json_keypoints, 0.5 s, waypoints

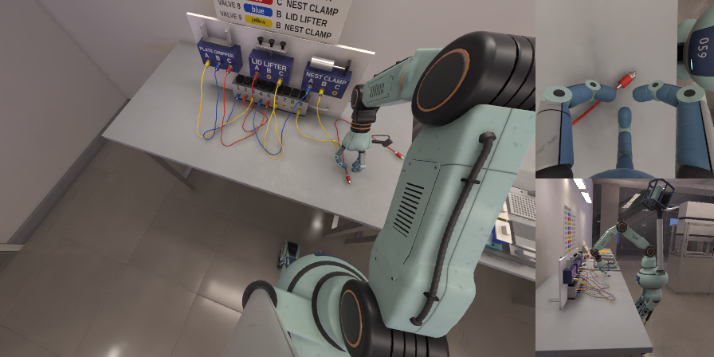R 397 17 46, -51 -24 -83, -74 61 28, 24, tips 0 -20 132, 17 10 133, -17 10 133. Base. Head 18 68. Camera 26 228 661, 35 12 -93, 31 -95 0
{"arm": {"points": [458.4, 46.2, 145.1, 413.5, 3.9, 39.8, 380.9, 31.0, 52.1], "thumb": [0.0, -20.3, 132.5], "index": [17.0, 9.7, 133.0], "middle": [-17.5, 10.1, 132.7]}, "base": [0.0, 0.0, 0.000], "head": [0.318, 1.189]}

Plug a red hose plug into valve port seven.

{"arm": {"points": [440.6, 39.6, 106.9, 396.2, -3.1, 1.5, 363.2, 23.9, 13.9], "thumb": [0.0, -20.4, 132.8], "index": [17.3, 9.8, 133.1], "middle": [-17.7, 10.3, 132.8]}, "base": [-0.1, 0.0, 0.000], "head": [0.316, 1.189]}
